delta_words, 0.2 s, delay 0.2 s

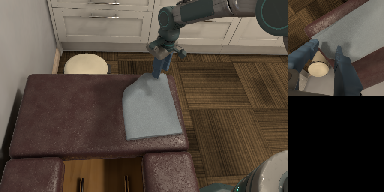R 131 714 670, -7 99 -11, -61 -13 -78, 49. Camera 786, 9 79 61, 99 -11 0

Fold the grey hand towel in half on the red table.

R right 1 away 1 tipaway 1 cw 30 tipright 1
